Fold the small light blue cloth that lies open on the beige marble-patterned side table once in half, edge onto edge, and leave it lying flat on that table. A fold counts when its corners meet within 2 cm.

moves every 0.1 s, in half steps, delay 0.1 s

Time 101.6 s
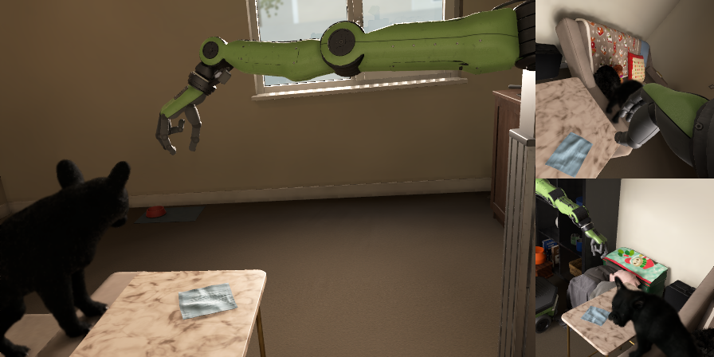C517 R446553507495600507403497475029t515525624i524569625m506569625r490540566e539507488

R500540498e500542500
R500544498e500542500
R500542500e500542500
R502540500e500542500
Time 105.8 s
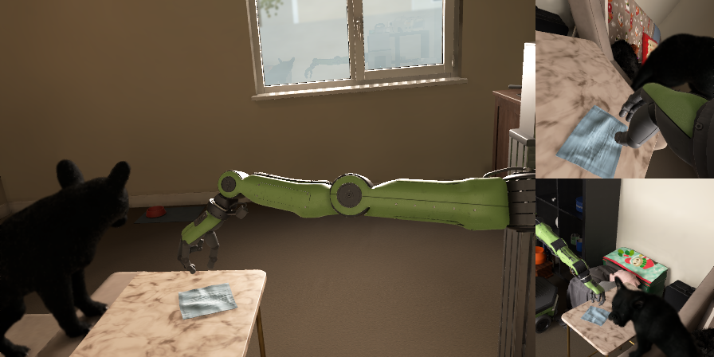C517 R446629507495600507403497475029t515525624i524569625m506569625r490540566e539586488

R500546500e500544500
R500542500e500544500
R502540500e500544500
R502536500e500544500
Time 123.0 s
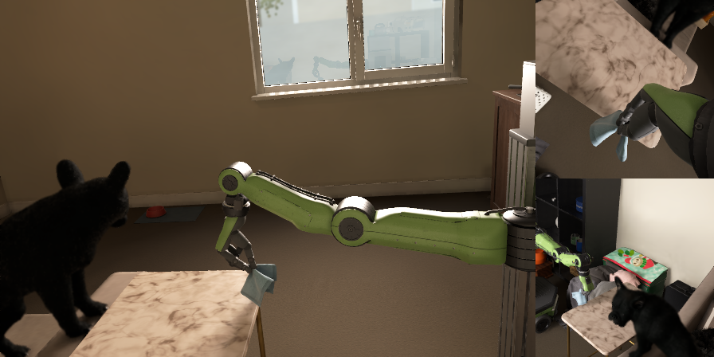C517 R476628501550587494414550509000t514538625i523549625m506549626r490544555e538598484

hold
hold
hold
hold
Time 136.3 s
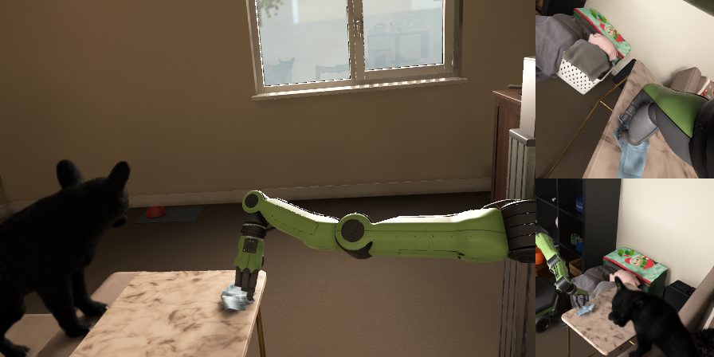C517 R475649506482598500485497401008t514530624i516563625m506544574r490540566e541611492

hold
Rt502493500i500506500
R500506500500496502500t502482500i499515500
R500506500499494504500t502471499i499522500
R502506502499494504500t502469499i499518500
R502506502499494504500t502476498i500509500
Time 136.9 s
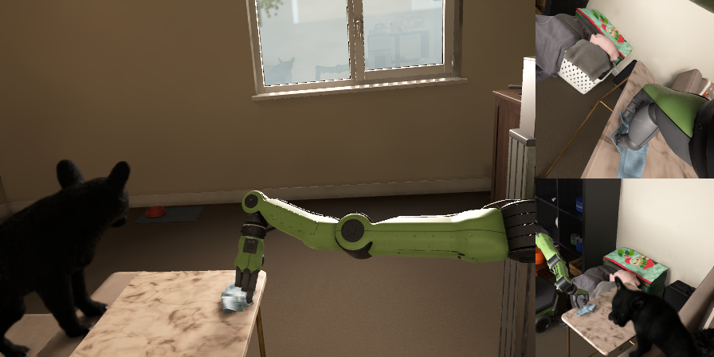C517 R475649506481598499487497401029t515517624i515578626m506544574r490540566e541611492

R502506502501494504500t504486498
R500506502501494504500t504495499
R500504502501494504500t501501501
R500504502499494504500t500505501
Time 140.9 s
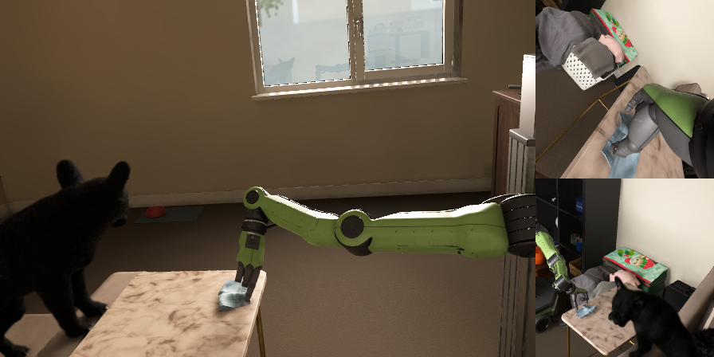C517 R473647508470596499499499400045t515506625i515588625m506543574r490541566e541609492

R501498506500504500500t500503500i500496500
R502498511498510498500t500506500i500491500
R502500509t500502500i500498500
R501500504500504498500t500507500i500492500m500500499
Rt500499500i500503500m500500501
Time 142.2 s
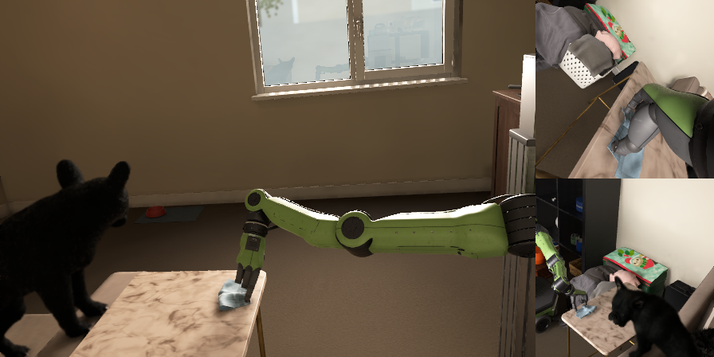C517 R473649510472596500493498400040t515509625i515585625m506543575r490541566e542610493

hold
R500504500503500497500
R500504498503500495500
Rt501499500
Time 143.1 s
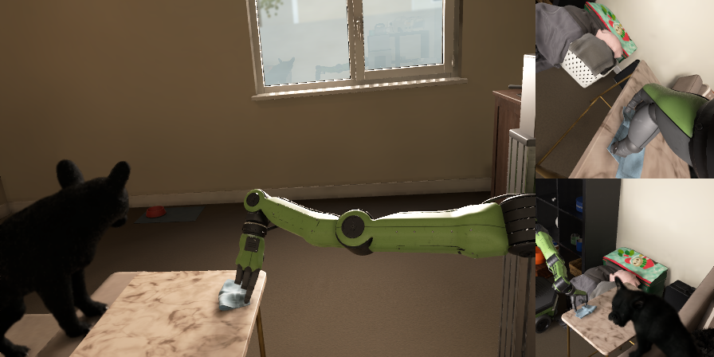C517 R473650510473596502492500400048t515504625i515590626m506543575r490541566e542609493

R494504501t502479494i502519494
R496502501499498506500t501488495i501510496
R496500499499498506500t499500500i500503498
R494500501501498506500t499507503i499495502
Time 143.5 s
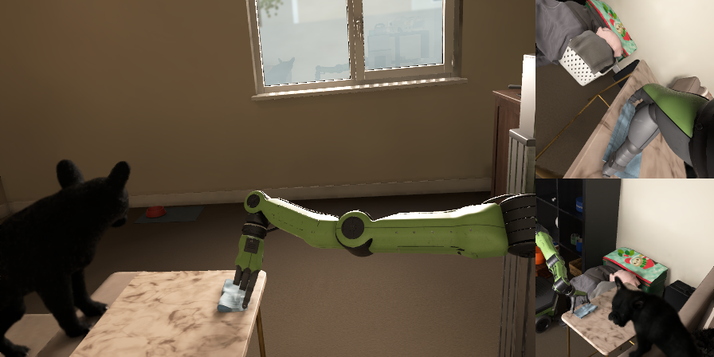C517 R472650510469595502494500400084t517479619i517613621m506543575r490541566e542610493

R494500501501500506500t500508503i499494503
R494498501501500506500t499506502
R494500501501498506500i499497501
R494500499501498506500
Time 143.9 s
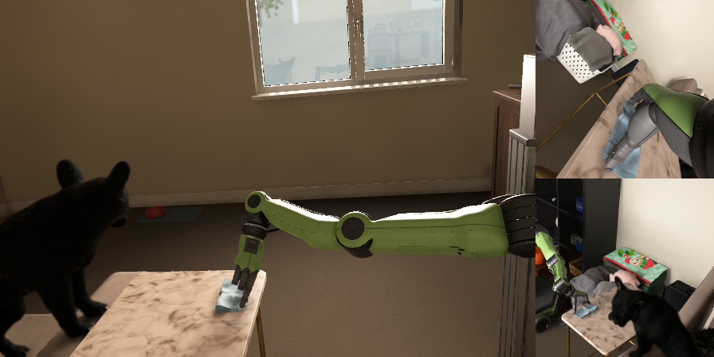C517 R470650510465594502494500400073t515487622i516607623m506543575r490541566e542610493

R496502501
R496502501501500504500
R496502501501500506500
Rt501500500e500502498
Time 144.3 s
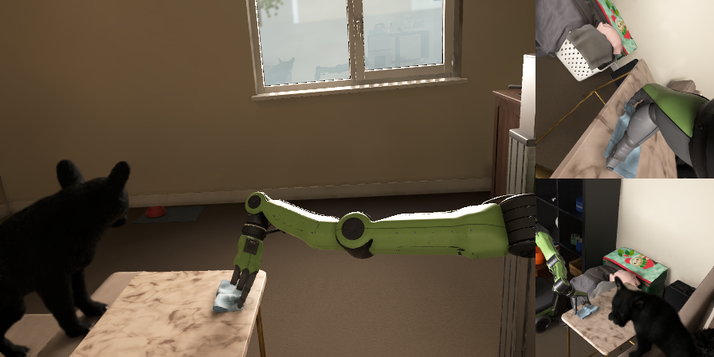C517 R469650510462592502495500400072t514488623i515606623m506543575r490541566e542611493

R498500500e502494502
R498500500500500500500i501499501
hold
hold
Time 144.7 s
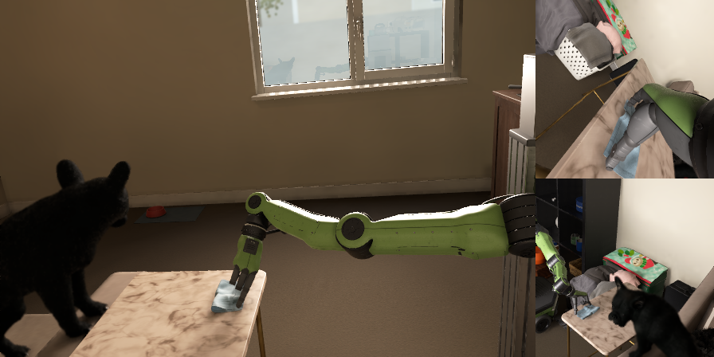C517 R468650510460592502495500400072t515488623i515606623m506543575r490541566e542611493

hold
R498498500505500495500
R498496498510500490500
R497496493509502490500
R498498491506502491500
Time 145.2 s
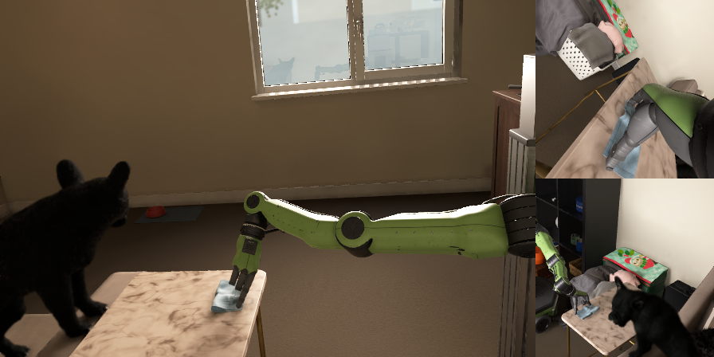C517 R468650510464593505495503400072t515488623i515606623m506543575r490541566e542609493

R498498491
R497498493
R499494496498500502500
R498490498497500503500i501499500
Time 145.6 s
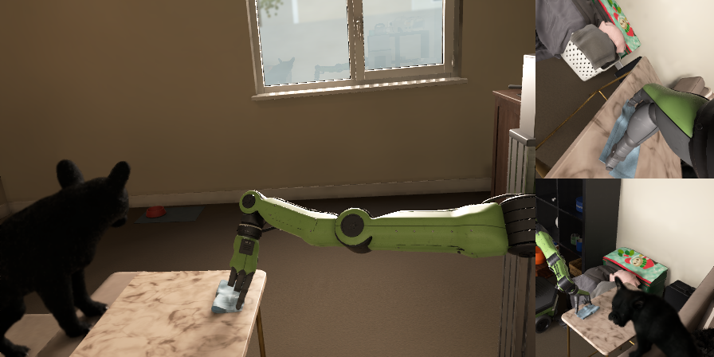C517 R468649509467594507494506400072t515488623i515606624m506543575r490541566e541608493

R498486500496498507500
R496484501495498511500i500501500
R493486503495500513500
R491488504495502513500
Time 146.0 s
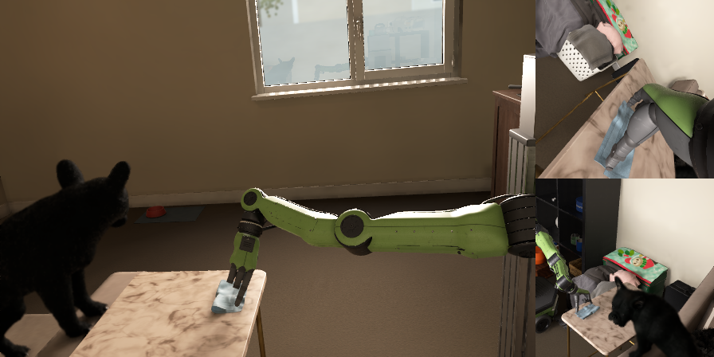C517 R467647508463593504495502400072t515488623i516605624m506543575r490541566e541608492

R493492503496502509500
hold
hold
hold
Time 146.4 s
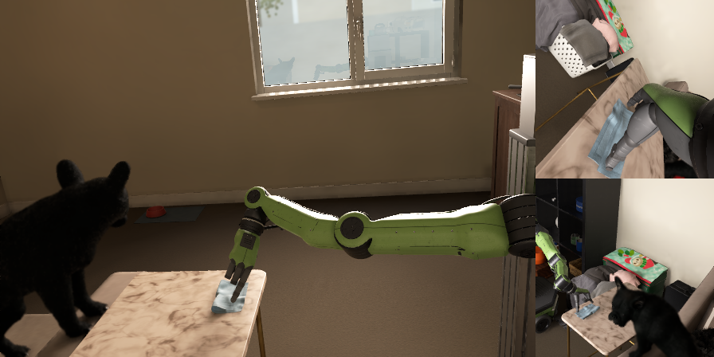C517 R466645509457590502494499400072t515488623i516606624m506543575r490541566e541609491

R494494501501500506500t500512502i500492502
R487492501502500511500t500516502i500488502
R485492501501500513500i500485501
R485494503501500513500i500488500
R485494503501500513500t500505500i500496500
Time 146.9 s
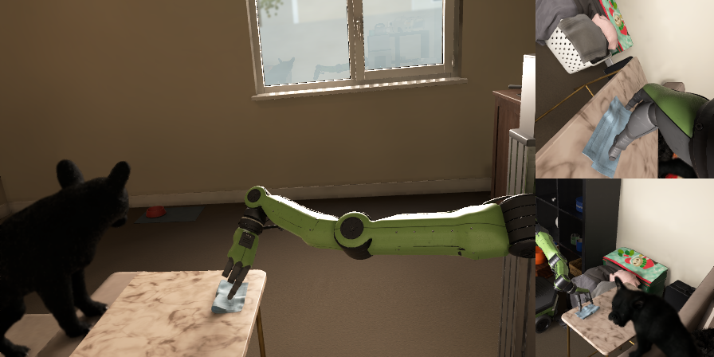C517 R463644509451587502494500400052t515501624i516593626m506543575r490541566e540610490

R485496501501500513500t500499498i500496500
R485498501501500513500t499501498i499497500
R485500501501500513500t500498500i500495500m500500499
R485502501501500513500t500513500i501484499m500500497r500500498
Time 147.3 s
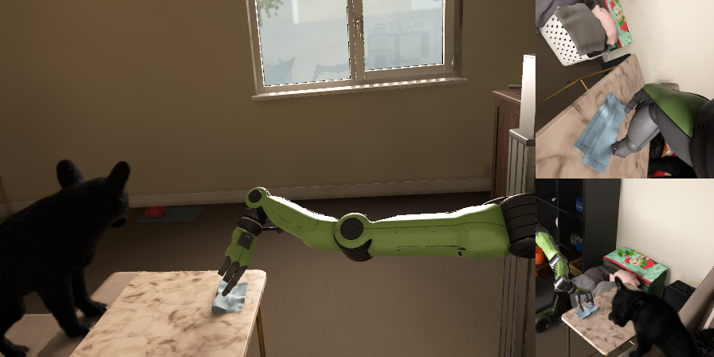C517 R460643509444583503494500400044t515505625i515586626m506543575r490541566e540610489

R485502501501500513500t500501500i500498500m500500499r500499500
R485502501501500513500t500514499i500491499m500500499r500500499
R488504499499500512500t500497499i499509500m500500502r500500501
R485506501499500512500r500500501
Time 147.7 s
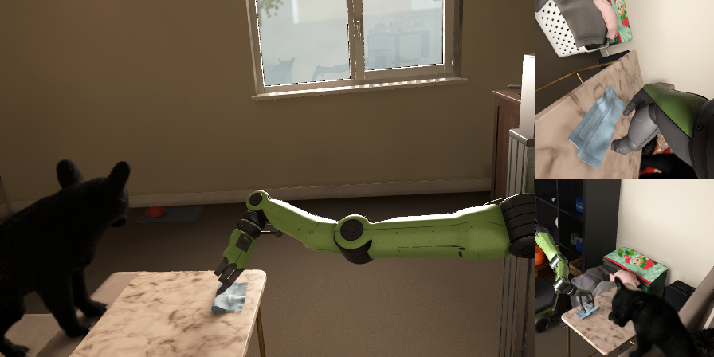C517 R457643510437577504495500400033t515512625i515577625m506543573r490540565e540611488

R487506501501500513500m500500501
hold
R498500500
hold
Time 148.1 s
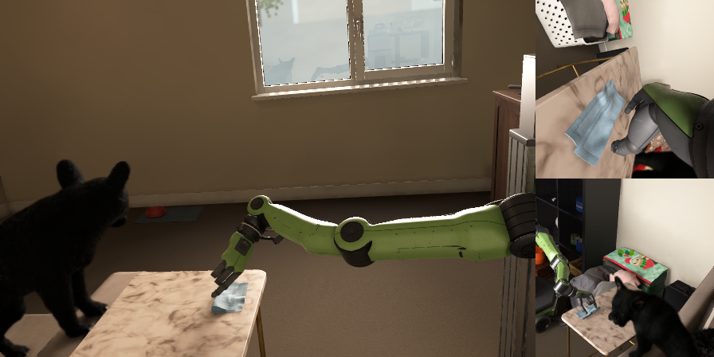C517 R454644510431572504495500400040t515509624i515584625m506543574r490540566e540612488

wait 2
R500504500500500502500
R502508500
R502512500498500502500
R502512500
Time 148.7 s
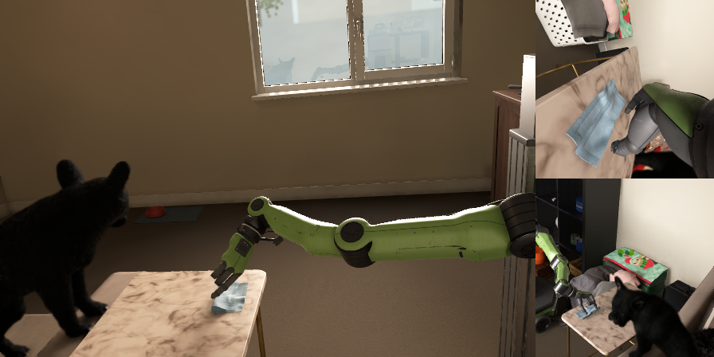C517 R454645510430571503495500400040t515509624i515585625m506543574r490540566e540613488

R502512500498500500500
R502512498498500498500
R504508499499500494500
R508504500500502490500
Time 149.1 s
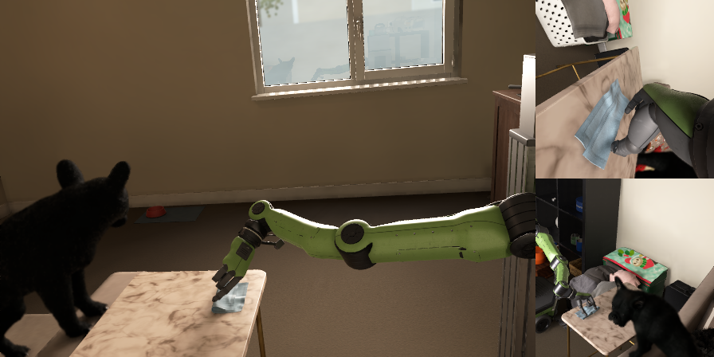C517 R454648510430572502495498400040t515509624i515585625m506543574r490540566e540614488

R510500500499502485500
R511498498500504484500
R511498498500504484500
R511498498499504485500
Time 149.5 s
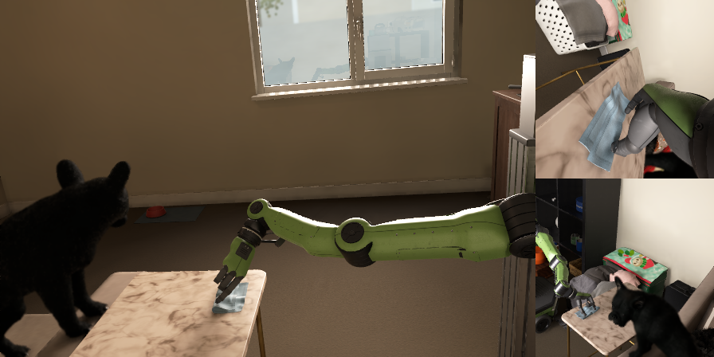C517 R456649510438578504493499400040t515509624i515585625m506543574r490540566e541613489

R513498499497504485500
R511496498499504487500
R506498499500502492500
hold
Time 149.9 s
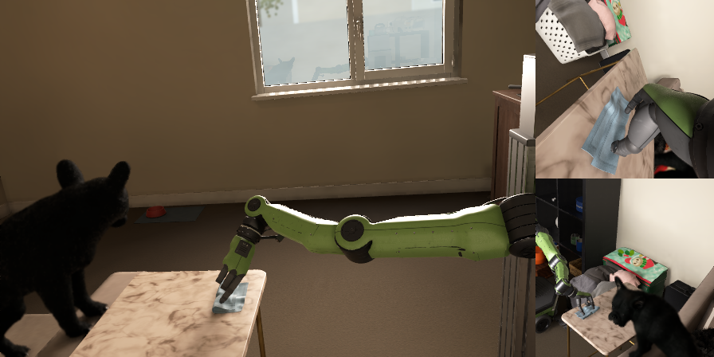C517 R459648509446584504490499401040t515509624i515585625m506543574r490540566e541611490

R502500500
hold
R500498500500500502500
R501496504498498508500
R502494509499496512500
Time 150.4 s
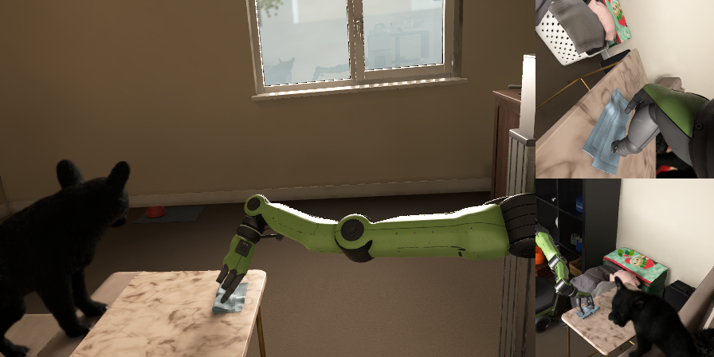C517 R459648509447585504489499401040t515509624i515585625m506543574r490540566e541611490

R502494511500494516500
R500492508500494518500
R497492505500496518500
R495492505500496516500
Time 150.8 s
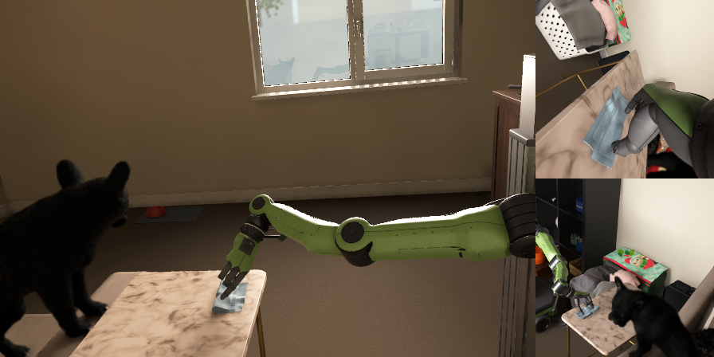C517 R459647511438579502493497400040t515509624i515585625m506543574r490540566e541613489

R489492502500498516500
R485492501500500516500
R484494500500502518500
R485498501500500518500
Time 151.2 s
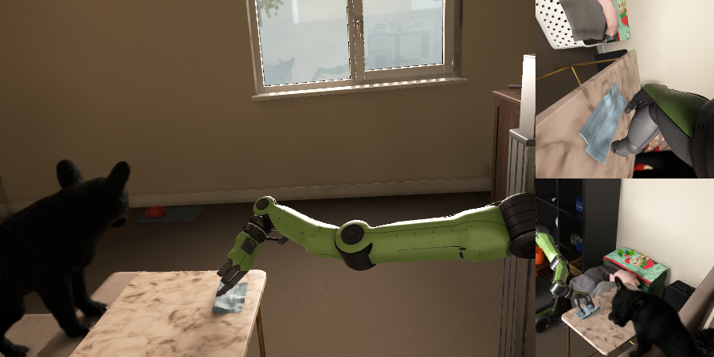C517 R457645512429570501495497400040t515509624i515585625m506543574r490540566e540614487

R487502501502500519500
R489506502502500517500
R491508502501502515500
R494512501500502510500
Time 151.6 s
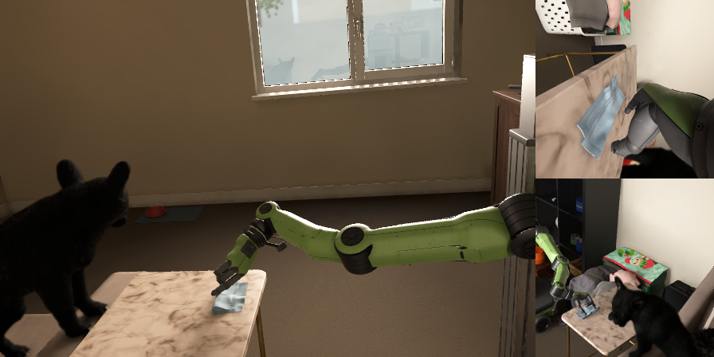C517 R453645512420560502495497400040t515509624i515585625m506543574r490540566e540616485

R498512500500500502500
R504510499501500496500
R506508499500500492500
R506508499500500490500
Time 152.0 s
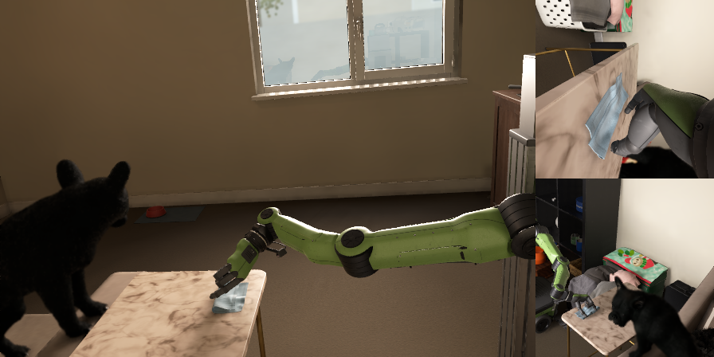C517 R453647512418558502495497400040t515509624i515585625m506543574r490540566e540617485

R508506500499500487500
R510504500499500485500
R511500498500500484500
R509498498500500484500
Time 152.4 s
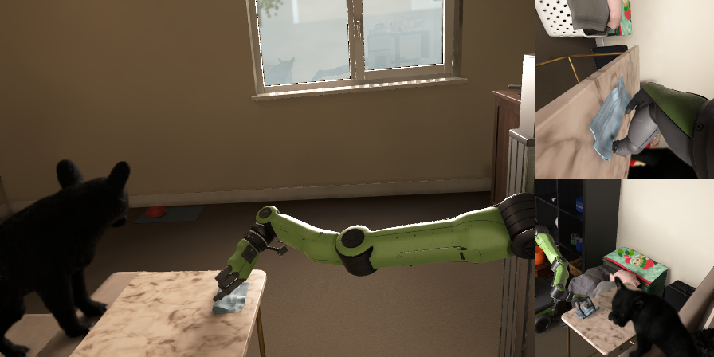C517 R455649512424565502495497400040t515509624i515585625m506543574r490540566e541617487

R508498500500502484500
R510498500500502484500
R510498500499502485500
R511498498499502485500
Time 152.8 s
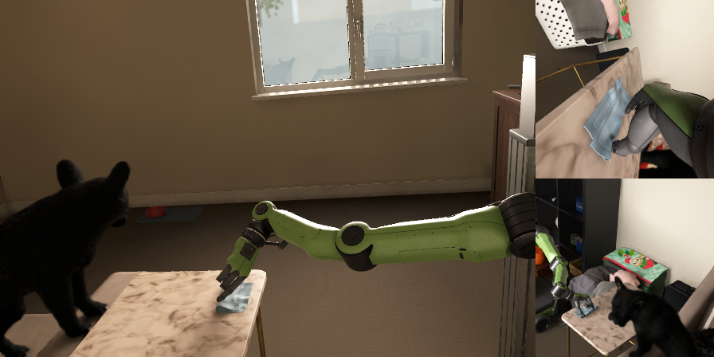C517 R457649512432574502493497400040t515509624i515585625m506543574r490540566e541615489

R509498498499504485500
R508498500499504487500
R506498499
hold
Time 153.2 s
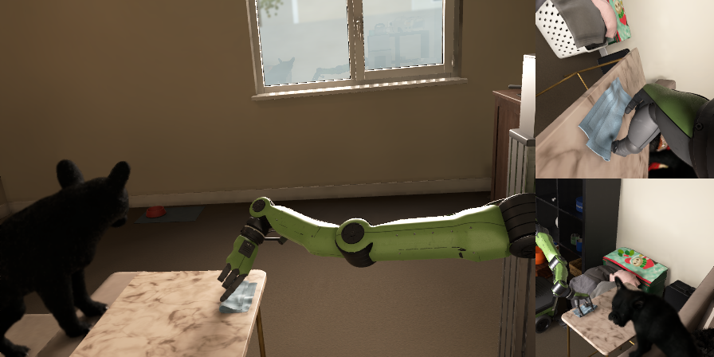C517 R459649512440580503491497400040t515509624i515585625m506543574r490540566e541614490

R500500500500500500500
hold
R500496500t500497500i500503500
R500484500502500502500
R498470500
R500464500497508495500
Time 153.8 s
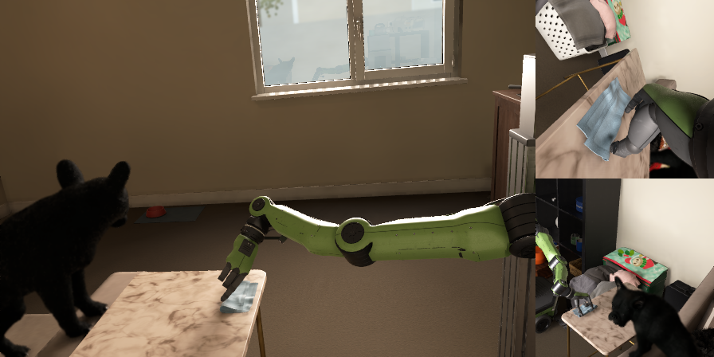C517 R459648512441580503491497400043t515507624i515587625m506543574r490540566e541613490

R504466501489518485500
R506474501484526482500
R504482501482528481500
R504486501481528483500
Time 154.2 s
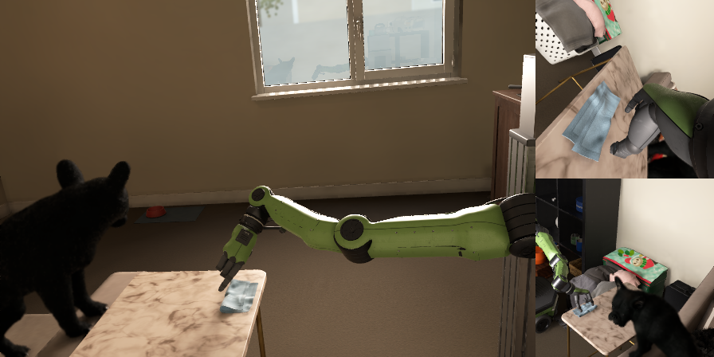C517 R460641512448585504479492403044t515506624i515587625m506543574r490540566e540611489

R504488501479528483500
R503492503479528483500
R502494502479528483500
R502496502479528483500
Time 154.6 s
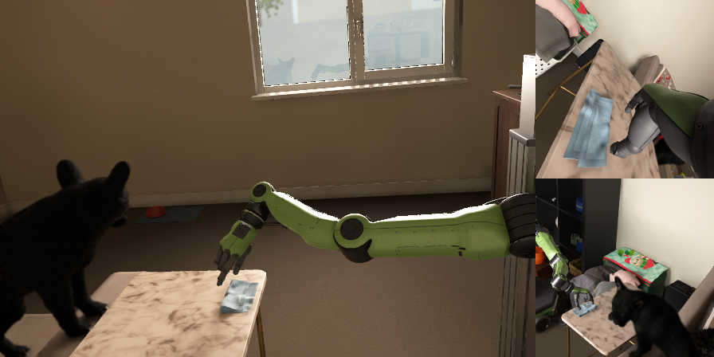C517 R461639512460591501458482411044t515506624i515587625m506543574r490540566e540610488

R503498503479528483500
R503500505479528483500
R503500503479528483500
R503500503479526483500
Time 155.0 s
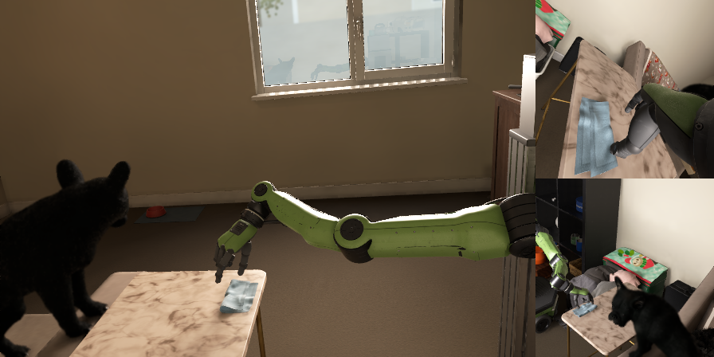C517 R462639512471595494438476425044t515506624i515587625m506543574r490540566e540611489

R503500503479526485500
R503500505477528485500
R503500505477528483500
R503502505477526483500
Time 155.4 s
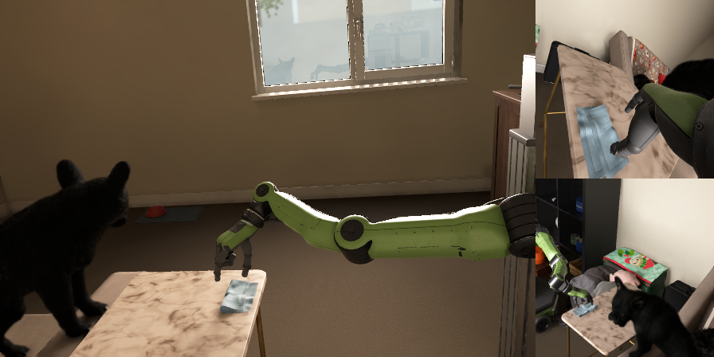C517 R463639513480596483422474444044t515506624i515587625m506543574r490540566e540611489

R503504503477526485500
R503506505477526485500
R505506505477526483500
R505508503477524483500
